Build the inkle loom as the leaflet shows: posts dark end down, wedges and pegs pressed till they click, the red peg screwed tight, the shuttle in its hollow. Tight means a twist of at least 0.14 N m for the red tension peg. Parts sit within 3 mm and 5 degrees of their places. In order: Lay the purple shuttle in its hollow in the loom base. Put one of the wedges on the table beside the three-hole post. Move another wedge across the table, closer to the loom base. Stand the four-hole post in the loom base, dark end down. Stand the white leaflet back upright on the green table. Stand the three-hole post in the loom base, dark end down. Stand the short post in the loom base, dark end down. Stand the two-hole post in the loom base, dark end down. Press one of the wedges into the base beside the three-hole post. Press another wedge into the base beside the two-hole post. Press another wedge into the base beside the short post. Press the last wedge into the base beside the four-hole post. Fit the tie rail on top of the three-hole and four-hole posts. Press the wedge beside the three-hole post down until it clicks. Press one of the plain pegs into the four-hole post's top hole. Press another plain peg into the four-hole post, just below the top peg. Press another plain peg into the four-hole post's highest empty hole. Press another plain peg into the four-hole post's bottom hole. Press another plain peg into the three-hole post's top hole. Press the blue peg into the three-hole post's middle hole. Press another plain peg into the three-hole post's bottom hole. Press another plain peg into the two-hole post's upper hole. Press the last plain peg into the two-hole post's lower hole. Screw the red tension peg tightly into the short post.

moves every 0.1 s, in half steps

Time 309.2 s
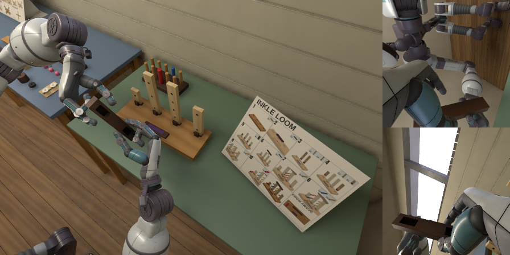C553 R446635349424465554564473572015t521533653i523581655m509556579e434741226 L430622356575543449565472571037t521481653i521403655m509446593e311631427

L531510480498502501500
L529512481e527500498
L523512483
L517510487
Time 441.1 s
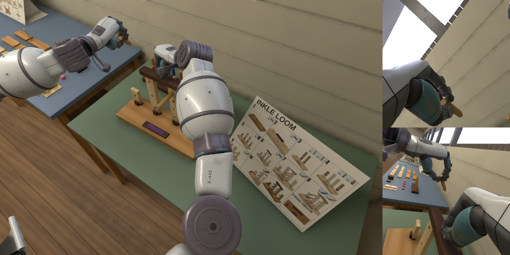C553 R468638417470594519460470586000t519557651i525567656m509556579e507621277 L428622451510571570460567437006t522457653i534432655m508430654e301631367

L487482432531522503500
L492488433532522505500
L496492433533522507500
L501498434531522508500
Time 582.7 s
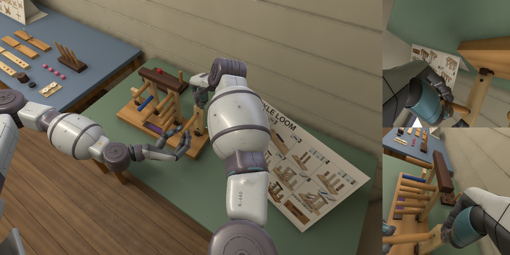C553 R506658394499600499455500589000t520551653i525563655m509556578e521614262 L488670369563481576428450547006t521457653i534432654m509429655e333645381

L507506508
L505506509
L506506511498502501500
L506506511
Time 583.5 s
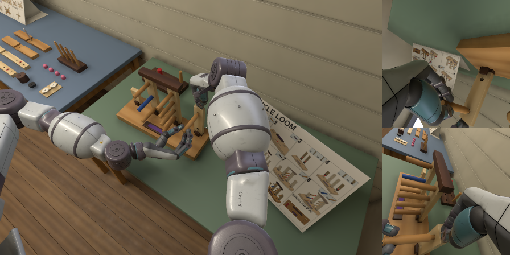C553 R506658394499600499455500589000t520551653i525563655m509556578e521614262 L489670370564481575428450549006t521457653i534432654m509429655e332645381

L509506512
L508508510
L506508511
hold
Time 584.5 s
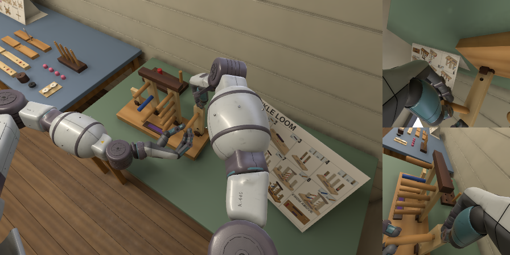C553 R506658394500600500455500589000t520551653i525563655m509556578e521614262 L490670371564481575428450549006t521457653i534432654m509429655e333645381

L509506514
L509508514i499505498m500512494
L507508514
L507506514
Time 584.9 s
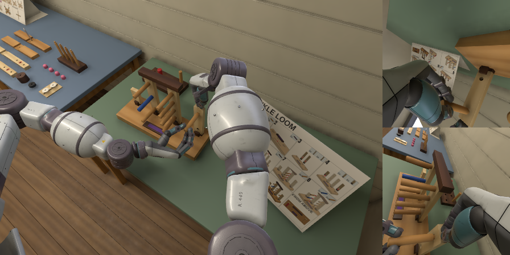C553 R506658394500600500455500589000t520551653i525563655m509556578e521614262 L490670371564481575428450549006t521457653i534433654m510429655e334645381

L508506516
L511506517m498511495
L510508520
L510508520
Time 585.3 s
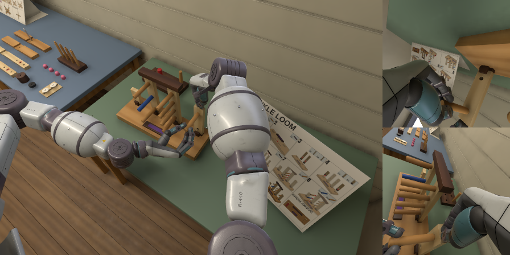C553 R506658394500600500455500589000t520551653i525563655m509556578e521614262 L491670372564481574428450549006t520457653i534433654m509429655e334645381

L510508522t501483495m500512494e503496501
L512506521e507492502
L513506523
L511506519
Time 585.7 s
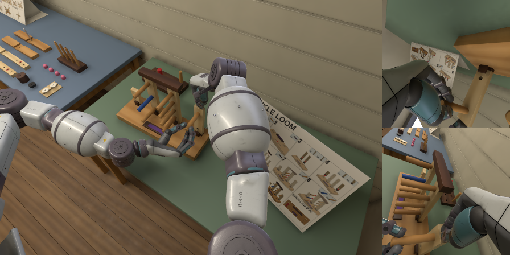C553 R506658394500600500455500589000t520551653i525563655m509556578e521614262 L491670373564481574428450549006t520457653i534433654m510429655e334644381

R505544507 L505508507
L503506507
L505506509
hold
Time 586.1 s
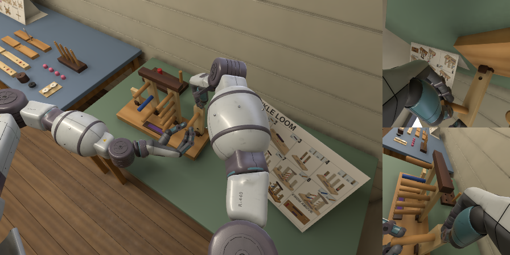C553 R506658394500600500455500589000t520551653i525563655m509556578e521614262 L491670373564481575428450549006t521457653i534433654m510429655e334644381

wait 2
Lt502485495i499503499m499510495
Lt501494498i499501499m499504498
Lt500501500i500499500m500499500
hold
Lt500501500i500499500
Li500499500m500499500
Lt500502500i500497500m500498500
L503506507t500506500i500491500m500493499
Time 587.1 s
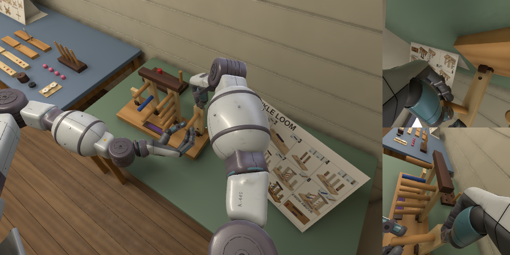C553 R506658394500600500455500589000t520551653i525563655m509556578e521614262 L491670373564481575428450549013t521461653i534430654m510425655e334644381

Lt501510500i501487500m500490499
Lt501507500i500488501m500493500
Lt501502500i500494501
Lt500498500m499500500
hold
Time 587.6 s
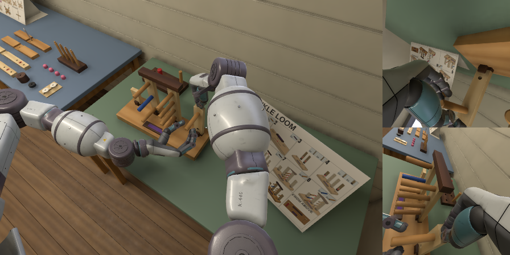C553 R506658394500600499455500589000t520551653i525563655m509556578e521614262 L491670373564481575428450549028t521466653i534418655m509418654e334644381

hold
R507540506
R503530503
R503522501
R502518499
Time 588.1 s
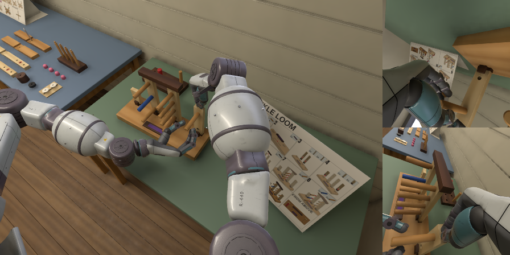C553 R506658394499600499455500589000t520551653i525563655m509556578e521613262 L491671373564481575428450549028t521466653i534418655m509418654e334644381

R501514497
R499512496
R499510496
R499508498
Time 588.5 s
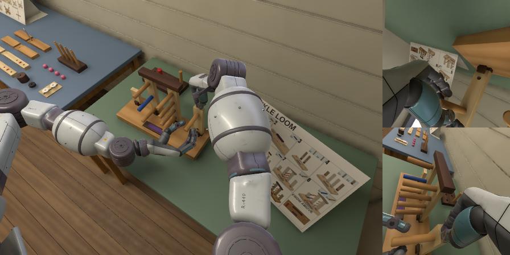C553 R505658393499600499455500589000t519551653i525563655m509556578e522613260 L491671374564481575428450549028t521466653i534418655m509418654e334644381

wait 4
R500508500
R499508498
R499506498
R502504499
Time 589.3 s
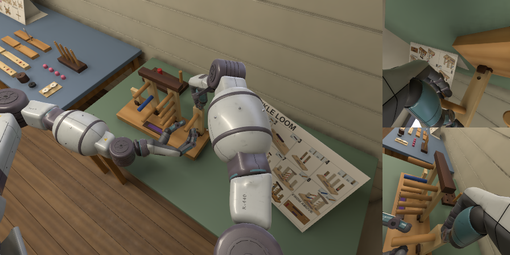C553 R505658393499600499455500589000t519551653i525563655m509556578e522613260 L491671374564481575428450549028t521466653i534418655m509418654e334644381

R503502501
R501500502
R500498500
R500494500
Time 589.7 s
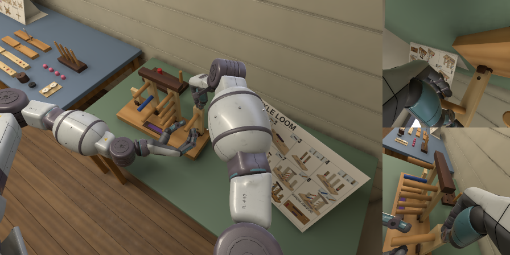C553 R505658393500600499455500589000t519551653i525563655m509556578e522613260 L491671374564481575428450549028t521466653i534418655m509418654e334644381

R500490500
R500488500
R500490500
R500496500
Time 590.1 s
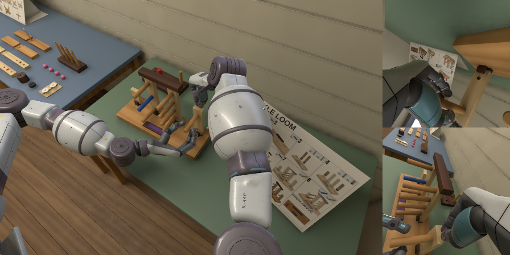C553 R505655393500600499455500589000t519551653i525563655m509556578e522612260 L491671374564481575428450549028t521466653i534418655m509418654e334644381

hold
hold
hold
R500482500 L489500483
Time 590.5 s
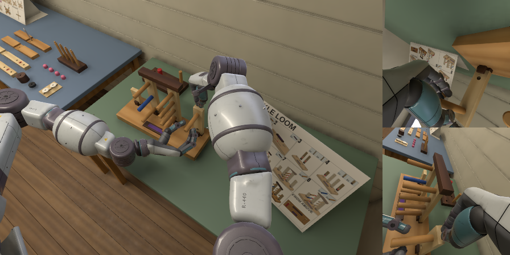C553 R505655393500600499455501589000t519551653i525563655m509556578e522612260 L492671374564481575428450549028t521466653i534418655m509418654e334644381

R500460500 L478494465499500498500
R498434501e484464508 L470470454497500499500
R496418500e478454510 L469440456495498498500
R496406500e474452512 L475408467490498497500
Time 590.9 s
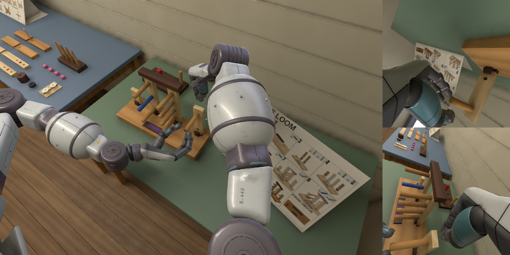C553 R505644393499600499455500589000t519551653i525563655m509556578e519606261 L486665366563482575428452549028t521466653i534418655m509418654e331643380

R496404500e471454515 L484392480487498499500
R498414501e470458518 L493382492483496500500
R498430501e472466517 L497382499480494503500
R504446500e479474512 L503382501474492505500e518434502
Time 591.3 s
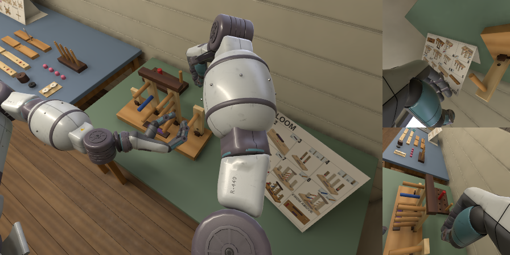C553 R505626393499600499455500589000t519551653i525563655m509556578e514598264 L484643364561491578426457553028t521466653i534418655m509418654e329633380

R504464499e489488504 L506388500471488509500e531430503
R504480499e493488505 L509402501473488508500e538432505
R504496499 L511428500476488509500
L508448504481490507500
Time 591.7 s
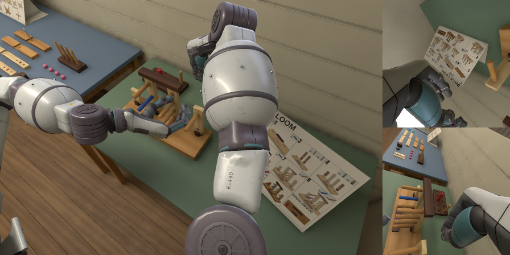C553 R505622393500600499455501589000t519551653i525563655m509556578e512596264 L485625364555508583425463554028t521466653i534418655m509418654e335620381

L505464502487494505500
L501480502
L500492500498498501500
hold
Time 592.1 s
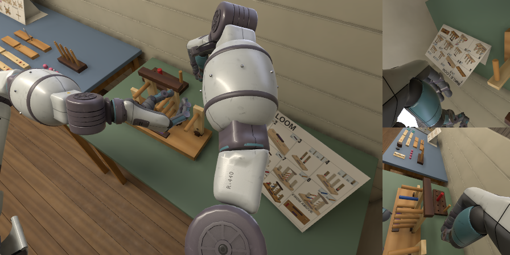C553 R505622393500600499455500589000t519551653i525563655m509556578e512596264 L486620364553515584424464554028t521466653i534418655m509418654e338617381

hold
L501500502
hold
hold
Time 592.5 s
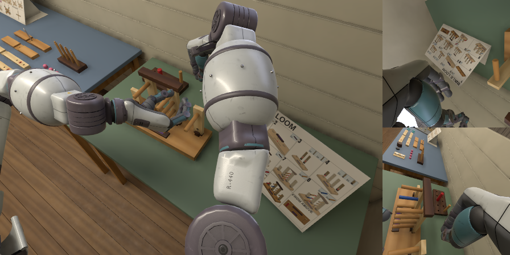C553 R505622393500600499455500589000t519551653i525563655m509556578e512596264 L486620364552515584424464554028t521466653i534418655m509418654e339617381

L497498499
L496496495
L497494497
hold
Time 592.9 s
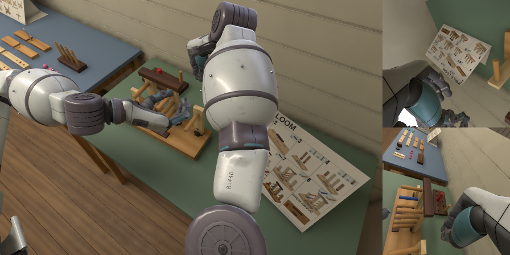C553 R505622393500600499455500589000t519551653i525563655m509556578e512596264 L485619364552515584424464554028t521466653i534418655m509418654e338617381

L500500500
hold
hold
B502500502
B512501510
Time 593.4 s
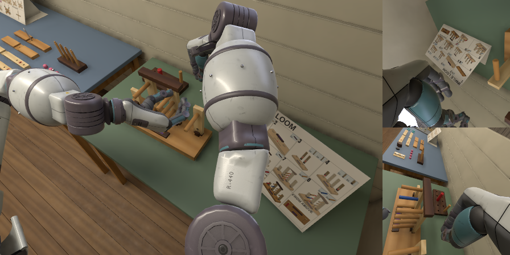C553 R505622393500600499455500589000t519551653i525563655m509556578e512596265 L485619364552515584424464554028t521466653i534418655m509418654e338617381

B527504524
B543506538
B554508548
B561510553
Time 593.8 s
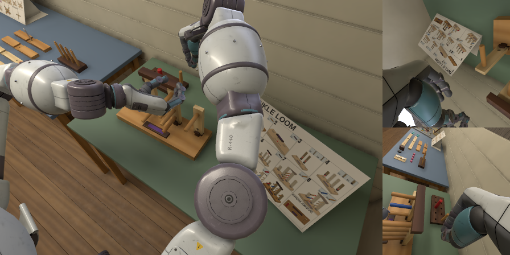C553 R498621415500600500447500585000t519551653i525563655m509556578e516596287 L480619383544514588419464546028t521466653i534418655m509418654e333617387

B562510554
B557509549
B546507541
B532505529
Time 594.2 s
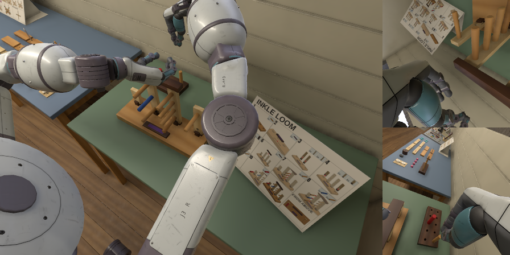C553 R483622448500600499436501576000t519551653i525563655m509556578e519596323 L470620415532515594414464535028t521466653i534418655m509418654e323617397

B516502515
hold
hold
L499494492500500500500
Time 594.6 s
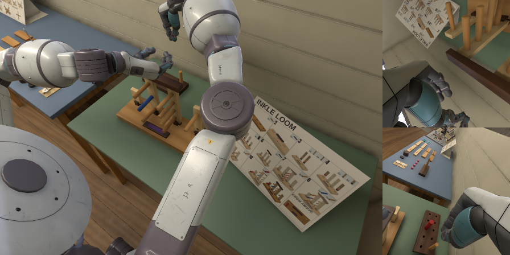C553 R480621453500600499434501575000t519551653i525563655m509556578e518596330 L468619419530515594413464533028t521466653i534418655m509418654e321617398

hold
hold
hold
hold
